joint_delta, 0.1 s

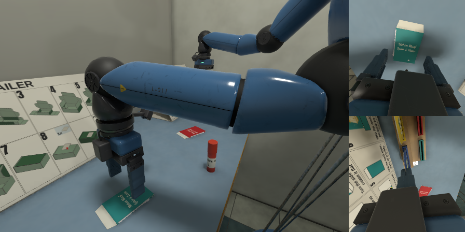R joints 8 35 67 0 -102 69, 632 -299 181, 0 0 -100, -97 -22 0, 0. L joints 21 -1 98 0 -97 70, 406 340 62, 0 0 -100, 100 1 0, 85. Torso joints 746. Base. Camera 126 468 321, 65 -68 -35, -73 -69 -2

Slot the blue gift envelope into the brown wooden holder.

R501498493500510500500 B500500500
